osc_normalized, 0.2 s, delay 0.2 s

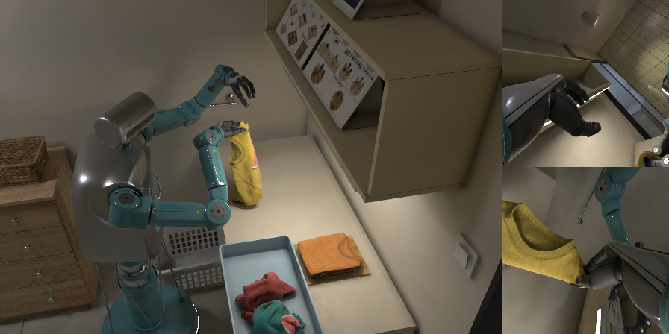R 517 136 402, 94 26 -24, -27 96 0, 0, tips 15 39 126, 19 53 126, 4 48 126. L 550 141 525, 31 -77 -55, -20 52 -83, 51, tips 15 -14 124, 21 -80 125, 4 -80 125. Base. Camera 325 -1419 1378, 11 79 -60, 99 -17 -3

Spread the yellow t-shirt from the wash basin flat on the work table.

[0.000, 0.000, 0.003, 0.000, 0.000, 0.000, 1.00, 0.000, 0.000, 0.000, 0.000, 0.000, 0.000, 0.000, 0.000, 0.000, -0.053, 0.124, 0.056, 0.000, 0.000, 0.000, -0.09, 0.000, 0.000, 0.000, 0.000, -0.009, 0.000, 0.000, -0.007, 0.000, 0.000, 0.000, 0.000]
